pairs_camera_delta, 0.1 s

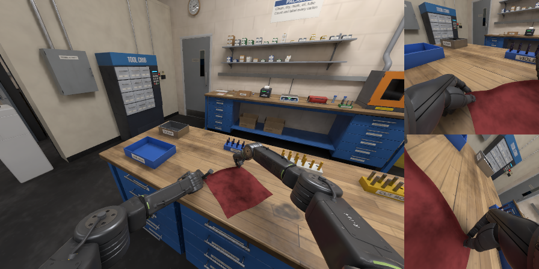R 215 187 809, 15 84 53, -50 -39 77, 0, tips 12 31 106, 14 43 105, 5 38 53, -8 36 47, -18 35 43. L 23 239 714, 56 55 62, 47 40 -79, 0, tips 14 -51 101, 14 -61 105, 5 -40 56, -8 -35 47, -18 -34 43. Camera 1432, 0 -89 -46

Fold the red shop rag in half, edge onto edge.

R: position x=+2 y=-7 z=-7 rotation rx=-0.1 ry=+0.0 rz=+0.0 grip=+1 thumb thumb_x=+3 thumb_y=+23 thumb_z=-9 index index_x=+4 index_y=-19 index_z=-9 middle middle_x=+0 middle_y=+0 middle_z=+0 ring ring_x=+0 ring_y=+0 ring_z=+0 little little_x=+0 little_y=-1 little_z=+1 | L: position x=+1 y=-9 z=-5 rotation rx=-0.1 ry=+0.0 rz=+0.0 grip=+1 thumb thumb_x=+1 thumb_y=-9 thumb_z=-5 index index_x=+1 index_y=+15 index_z=-4 middle middle_x=+0 middle_y=+1 middle_z=-1 ring ring_x=-1 ring_y=-1 ring_z=-1 little little_x=+0 little_y=-1 little_z=+0
